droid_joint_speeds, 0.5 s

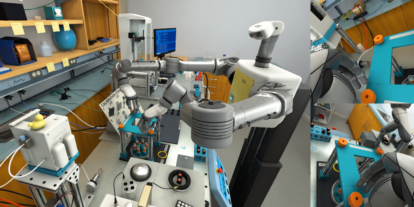R joints 85 25 -61 52 118 -94 -84, 701 -22 246, 0 1 -100, -64 77 1, 38, tips 14 23 134, 26 79 135, 7 78 136, -11 44 71. L joints 83 60 -87 135 51 -93 119, 578 166 241, 0 0 -100, -92 -39 0, 38, tips 14 -24 134, 26 -78 135, 7 -78 135, -11 -44 71. Torso joints 858. Base. Camera 528 829 731, 4 -89 -46, -100 -6 3

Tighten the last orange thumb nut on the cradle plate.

[-0.03, 0.00, 0.00, 0.01, -0.02, 0.03, 0.02, 0.81, 0.002, 0.013, 0.000, 0.000, -0.016, 0.000, 0.000, -0.013, 0.001, 0.000, 0.000, 0.000, -0.02, 0.00, -0.01, 0.01, -0.04, 0.02, -0.02, 0.79, 0.002, -0.012, 0.000, -0.002, 0.012, 0.000, 0.000, 0.013, 0.000, 0.000, 0.000, 0.000, 0.000, 0.000, 0.000, 0.000]
